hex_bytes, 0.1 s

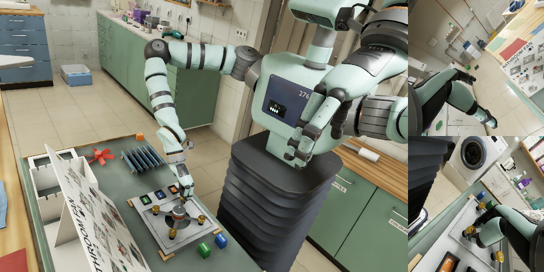R 18 608 641, -1 100 1, 53 1 -85, 5, tips 13 27 103, 14 53 105, 5 36 54. L 153 144 261, 0 100 0, 76 0 65, 81, tips 13 10 103, 18 -89 104, 3 -90 105. Base. Camera 1512, 7 51 86, 99 -14 0

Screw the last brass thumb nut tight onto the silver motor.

7FA7F88067F5807951FFF8008008007FD80680D8008008008087FD800800800800000800800800800800800800800800800800800
